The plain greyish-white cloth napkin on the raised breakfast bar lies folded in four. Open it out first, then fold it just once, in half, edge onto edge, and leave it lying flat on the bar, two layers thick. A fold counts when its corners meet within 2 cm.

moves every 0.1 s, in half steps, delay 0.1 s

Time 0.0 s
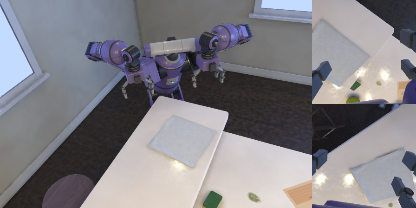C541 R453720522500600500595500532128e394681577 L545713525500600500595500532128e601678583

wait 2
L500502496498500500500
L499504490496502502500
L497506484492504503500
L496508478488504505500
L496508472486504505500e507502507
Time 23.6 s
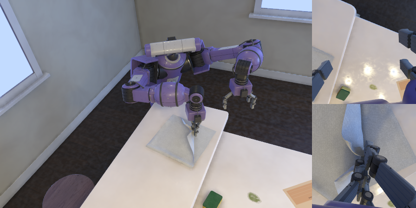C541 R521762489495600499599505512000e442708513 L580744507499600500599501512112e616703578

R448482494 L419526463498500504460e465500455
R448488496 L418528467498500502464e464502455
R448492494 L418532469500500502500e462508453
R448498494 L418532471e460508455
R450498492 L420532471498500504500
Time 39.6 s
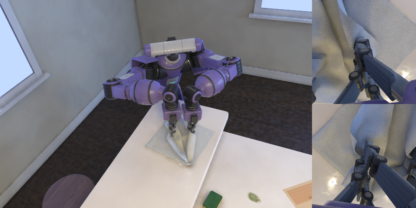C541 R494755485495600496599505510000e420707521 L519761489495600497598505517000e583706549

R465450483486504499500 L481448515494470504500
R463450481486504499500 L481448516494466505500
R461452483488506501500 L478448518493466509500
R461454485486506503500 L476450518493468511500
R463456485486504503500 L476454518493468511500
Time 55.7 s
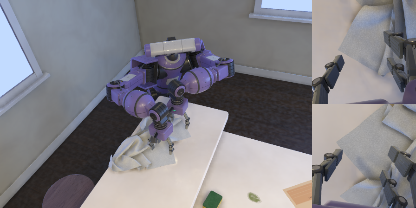C541 R482758458500600500422500562085e425710518 L504758497500600500410500544085e573707545

R500500500
hold
hold
hold
R496512498500492500500 L506512500500508500500
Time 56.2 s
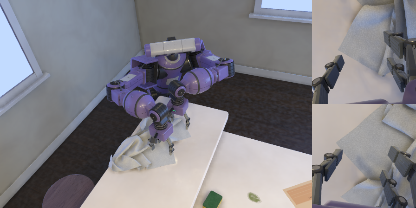C541 R482758458500600500422500562085e425710518 L505758497500600500410500544085e573707545

R492526495500488500500 L512526501500514500500
R494540496500492500500 L512540501500510500500
R498546498 L506546498
R498542500 L502542498
R498534500 L500534500
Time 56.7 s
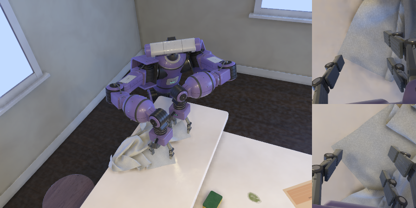C541 R481768457500600500418500558085e423713517 L507768497500600500414500551085e576712545

R500524500 L500524502
R500518500 L500518502
R500512500 L500512500
R500510500 L500508500
L500504500
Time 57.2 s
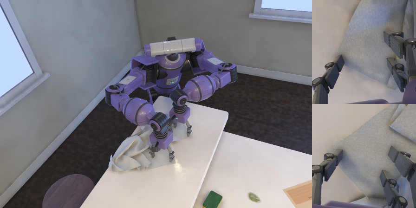C541 R481772457500600500418500558085e422715517 L507772497500600500414500550085e577714544

hold
hold
R498504502500498500490 L498502500500500500490
R496502502500498500490 L496502502500500500490
R492502503500500500490 L492502503500500500490
R490500505 L490500505
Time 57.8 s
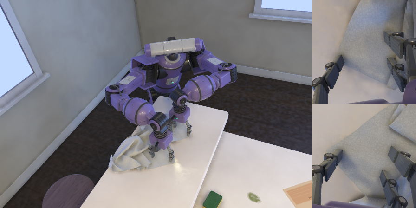C541 R481772457500600500418500557085e422715517 L507772497500600500414500550085e577714544

R492502505500500500490 L490498505
R492502505500500500490 L492500503500500500490
R494502504500500500490 L494500502500500500490
R494502504500500500490 L494500502500500500490
R496504502500500500490 L496502500500500500490
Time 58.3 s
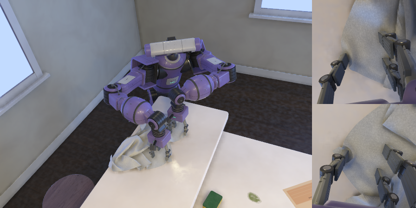C541 R479771459500600500418500557059e419715518 L504771499500600500414500550065e575714544

R498504500500500500490 L498502500500500500490
R500504498500500500490 L502504498500500500490
R502506498500500500490 L502504498500500500490
R502506498500500500490 L502504498500500500490
L500504498500500500490
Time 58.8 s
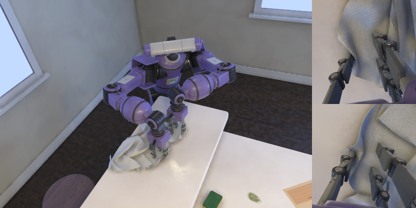C541 R478771459500600500418500557036e419715519 L504771499500600500414500550040e575713544

hold
hold
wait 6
R498504500500500500495 L500504500500500500494
R498502500 L498502500
R496502502 L496502500
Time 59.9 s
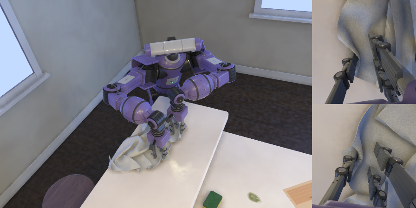C541 R478771459500600500418500557030e419715519 L504771499500600500414500550030e575713544

R494502502 L496502502
R494502502 L496502504
R496502502 L496502502
hold
L498502500
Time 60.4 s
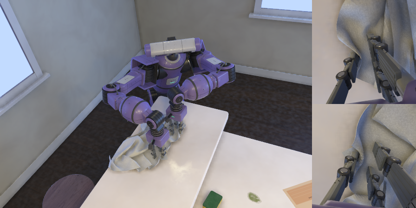C541 R477771460500600500418500557025e417715519 L503771499500600500414500550024e574713544

R500502500
hold
R500502500500500500490 L500502500500500500490
R498502502500500500490 L498502500500500500490
R498502502500500500490 L498502502500500500490
R496504502 L496502502500500500490
R496502502500500500492 L496502502500500500493
R496504502500500500492 L496504502500500500493
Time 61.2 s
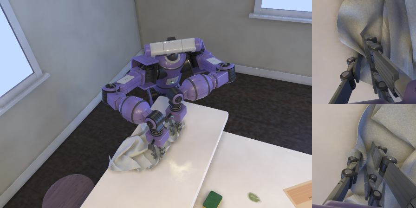C541 R477771460500600500418500557015e417715520 L502771500500600500414500551011e574713543

R496504502500500500492 L496504502
R496506502 L496502502500500500495
R496506502 L496502502
R498502500500500500495
R500500500 L502500498
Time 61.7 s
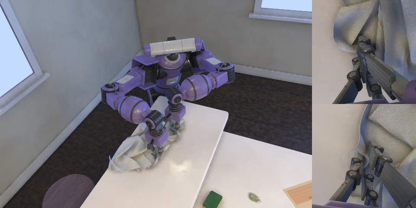C541 R476772461500600500418500557004e416715520 L501772500500600500414501550000e573713543

R504492498 L504490496
R506480495 L506480495
R511468493 L510468495
R515460491 L515460493
R511468493 L510468495
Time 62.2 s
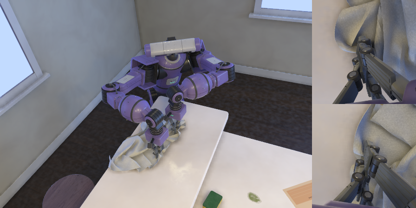C541 R477768460500600500418500557000e417714520 L502768499500600500414500551000e574712544

hold
R500500500 L500498498
L500500498
hold
hold
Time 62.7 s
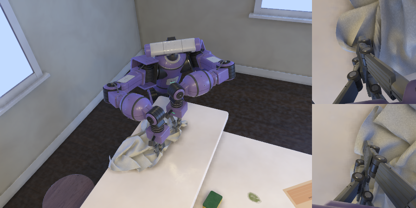C541 R478764459500600500418500557000e420713519 L504764499500600500414500551000e574710545

R500494498496502498500e493488507 L502494502494506500500
R502488494491504493500e483490513 L504488502488512497500
R502482494487506491500 L504484504484516497500
R502484496485508489500 L504482504482518497500
R503478492481510486500 L506478504480520494500
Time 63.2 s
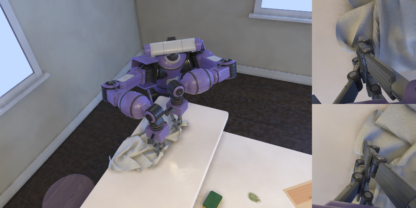C541 R479762458504600494420507559000e417711521 L504762499502600492418506557000e576708546

R505476490481510486500 L507478507476522494500
R505476490479510486500 L507476507474524494500
R505476490479510484500 L508474505474524494500e526476522
R503474490479510484500 L506474504476524494500e528476524
R503474490479512484500 L505476506476526494500
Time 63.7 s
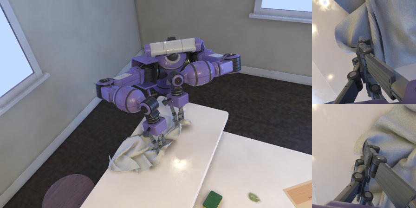C541 R480755456515595474428528563000e408710527 L506755500502595469432524569000e583702551

R505476490479512484500 L505476506476526494500
R505474490479510484500 L508474505474524494500
R503474490479510486500 L507474507474524494500
R501472492479510486500 L505472508474524494500
R501470492479510484500 L503470508474524494500
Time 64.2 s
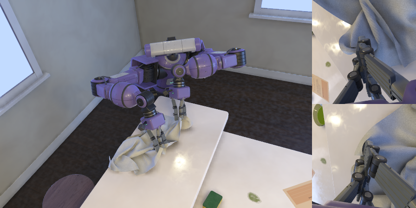C541 R481748453524586454440550562000e401711532 L508748502497585448452545575000e591699557

R501470492481510484500 L503468508474524494500
R499468492483510487500 L505468508475522492500
R497466492483510487500 L503466510475522492500
R496464494483508487500 L501464512475522492500
R496464494483508487500 L501464512472522494500
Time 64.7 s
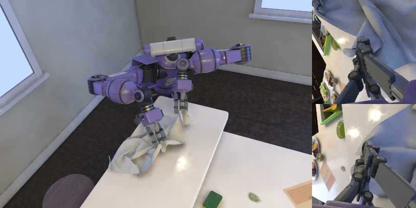C541 R481740451529572437454568557000e395711538 L509739505489570430472566570000e599697563

R496462494483508485500 L503464512472522494500e533496533
R496464494485510485500 L503464512473524492500
R495464494485510487500 L501462512473524492500
R495464494485508487500 L501464512475522492500
R495462494483508487500 L501462512475520492500
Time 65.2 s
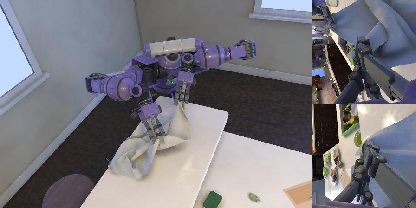C541 R479728449531556423469582548000e391711542 L509728509475549417492585552000e609698573

R495460494485508487500 L501460512474520494500
R496456496487508489500 L501456512476518494500
R494452496489506491500 L501452510480516496500e521498534
R492448497489506493500 L499448508484512497500e516490531
R490444497491504493500e500490506 L497444508486510497500e510488527
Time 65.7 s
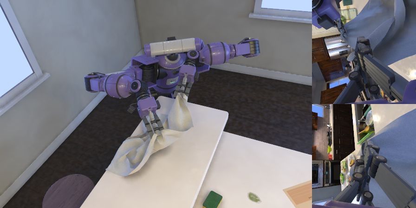C541 R478718448531544416481590539000e390711544 L510718511464534413504594535000e615698580

R492438499493502493500e502486504 L495438508488508499500e504484522
R492434501494502496500 L498434506490504499500
R492436501496502498500 L498434506492502499500
R492434501496502498500 L496434506492502499500
R492432501496502498500 L496432506492504501500
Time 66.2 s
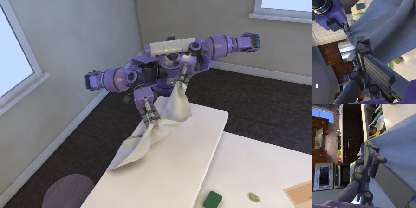C541 R475699448531536412486593534000e391708544 L509699513459525412507597524000e616693586

R494434502496502496500 L495434508492502501500e495480516
R494438502496502496500 L497438508492502499500e493478515
R494446502496502498500 L498444506494502500500e495482512
R494454502496500498500 L498454504496502502500
R496466500496500498500 L498466502496502502500
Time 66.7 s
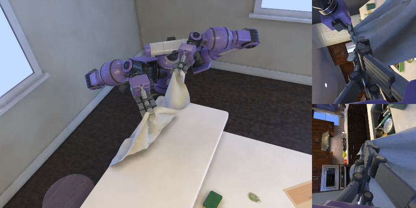C541 R474684448530533411489594531000e393706542 L508683515457519412508598518000e615689589

R496476500 L498476500496500500500
R498484500 L498484500
R500490500 L500492502
hold
hold
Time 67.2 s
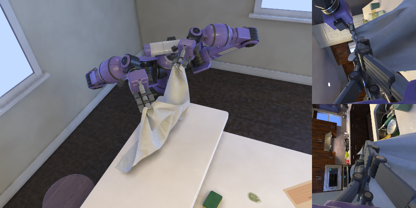C541 R473678448531531410490595530000e394704542 L507677515457518412508598516000e614687589

hold
hold
hold
R498498500 L500498500
R494486502 L496486504
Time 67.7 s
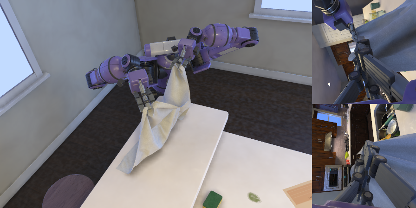C541 R473678448531531410490595530000e394704542 L508677516457517412508598516000e614687590

R490474505 L491472507
R487464507 L489464511
R483460507e506486502 L487462513
R481454507e508484503 L487454515e483488489
R477446506e510484501 L485448517e479488484
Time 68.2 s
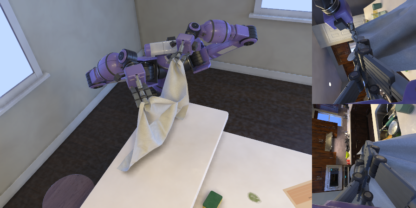C541 R470670449531531410490595530000e395703542 L505670518456517412508598516000e611684589

R475446508 L480446518e475484482
R473446510 L478446520e472484478
R471446514 L476448524498502500500e471482482
R467450513498500500500 L474452524e468484479
R465452515498498500500 L472454526e464484477
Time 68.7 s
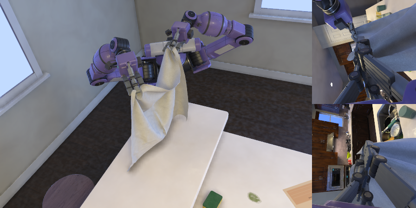C541 R463656452531532410490595530000e398698542 L500656523456518412508598516000e604680584

R463456515500498500500 L470458528e463480483
R463460515500498500500 L472460528e465480485
R467466515e506498495 L474466526500502500500e465486481
R473474512500498500500 L478474522e471488488
R482482505 L483480515
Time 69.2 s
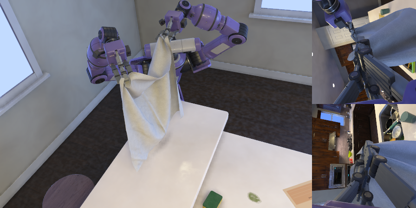C541 R453644457533531411489595529000e399696542 L493645531455518412508598516000e594675579

R486484505 L489486509
R490490505 L493490509e487498489
R496494504 L496494506
hold
hold
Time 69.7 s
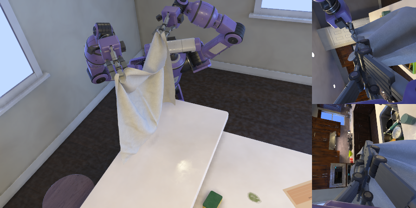C541 R450641458533531411489595529000e400695542 L490641534455517412508598515000e590673578

hold
hold
hold
hold
hold
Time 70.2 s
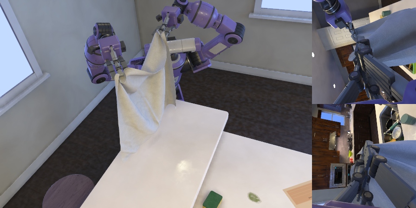C541 R450641458533531411489595529000e400695542 L490641534455517412508598515000e590673578

hold
hold
hold
hold
hold
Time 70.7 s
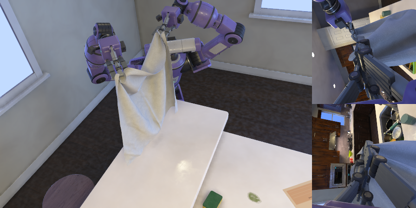C541 R450641458533531411489595529000e400695542 L490641533455517412508598515000e590673578

hold
hold
hold
hold
hold
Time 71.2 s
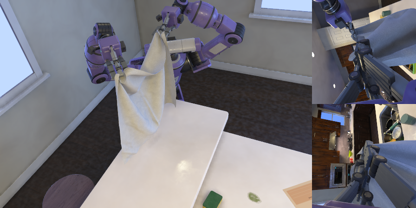C541 R450641458533531411489595529000e400695542 L490641533455517412508598515000e590673578

hold
hold
hold
hold
hold
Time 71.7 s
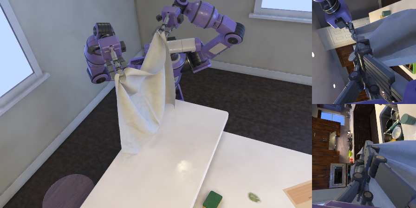C541 R450641458533531411489595529000e400695542 L490641533455517412508598515000e590673578

hold
hold
hold
hold
hold
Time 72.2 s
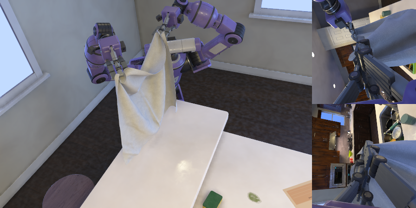C541 R450641458533531411489595529000e400695542 L490641533455517412508598515000e590673578

hold
R496500502500496500500 L498500502503500508500
R494500502500494502500 L494500504509498517500
R490500503500494502500 L492500505512496521500
R488500503500492502500 L489500507514494525500
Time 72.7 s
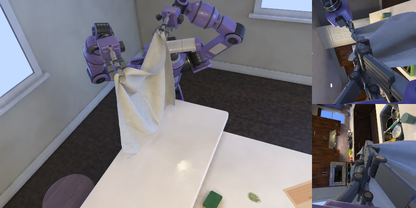C541 R449641458535531412488595529000e399695543 L489641534454517413502598519000e589673577

R486500505500490502500 L487500509516494529500
R488500505500490502500 L487500509518494532500
R488500505502490502500 L487500507518494532500
R488500503502490502500 L487500507518494532500
R488500505500490504500 L487500507518494532500
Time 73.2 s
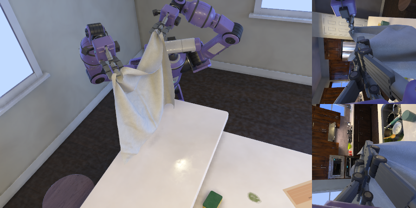C541 R446641460543533416483594528000e398696544 L486641536454519413472590534000e585672576

R486500505500490504500 L487500509518494532500
R488500505502490502500 L487500509518494532500
R488500505502490502500 L487498509518494532500
R488500505502490502500 L487498507518494532500
R488500505500490502500 L487500507518494532500
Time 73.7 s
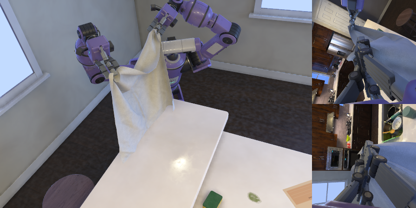C541 R442641461549534420478594527000e398696544 L483641538454520414447572545000e582671575

R488500505500490502500 L487502507518494532500
R486500505502492504500 L487502507518494532500
R488500505502490504500 L487500507518494532500
R490500503500490502500 L487500509516494529500
R490500503500492502500 L489500507514494525500
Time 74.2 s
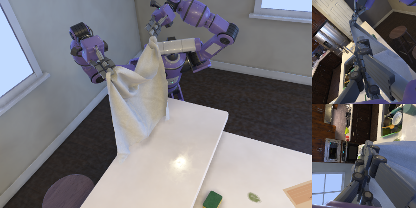C541 R439641462556537425473593526000e399695544 L479641540453521414427545551000e579670573

R490500503 L492500505512496521500
R494500502500496500500 L496500504509498515500
R498500502 L498500502505498508500
hold
R498500500
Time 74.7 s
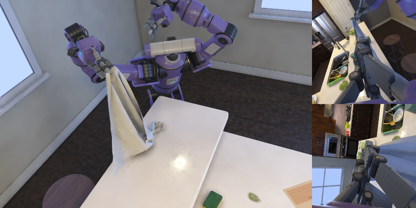C541 R437641463559537428471593524000e399694544 L477641542452521415418525552000e577670573

hold
R500500500
hold
hold
R516500501500502500500 L512522501506500498540
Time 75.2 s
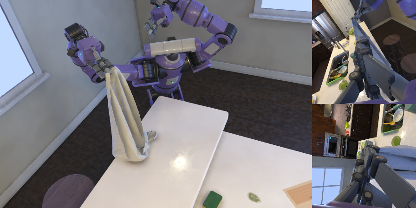C541 R437641463559537428471593524000e399694544 L477641541452521415419526552000e577670573

R534498505500504500500 L524544502512500495540
R548498506500504500500 L532558501517500493540
R552496506500504498500 L538564501521498494540
R555496508500506498500 L540576501523498492540e534524497
R561496511500506498500 L542584501527498490540e538526497
